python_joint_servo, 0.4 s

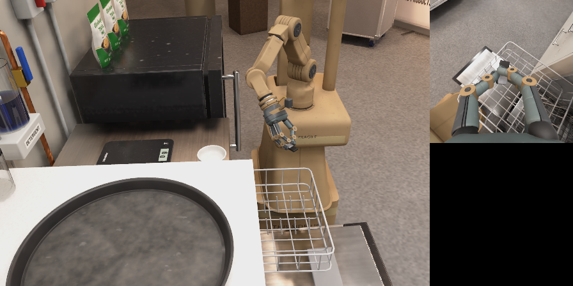R joints 37 26 100 43 64 -44, 449 -96 734, 61 42 -67, 64 -76 10, 3, tips 0 -10 121, 10 0 120, -10 15 124. Torso joints 154. Camera 1398 -267 1413, -82 -5 -57, -2 100 -6
arm.servo_j([0.652, 0.452, 1.749, 0.745, 1.112, -0.776])
arm.gripper.move(0.003)
arm.move_thumb(0.000, -0.010, 0.121)
arm.move_index(0.010, 0.000, 0.120)
arm.move_middle(-0.010, 0.015, 0.124)
torso.move(0.154)

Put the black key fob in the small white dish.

arm.servo_j([0.652, 0.469, 1.760, 0.768, 1.095, -0.801])
arm.gripper.move(0.000)
arm.move_thumb(0.000, -0.002, 0.118)
arm.move_index(0.010, -0.001, 0.119)
arm.move_middle(-0.010, 0.001, 0.119)
torso.move(0.184)
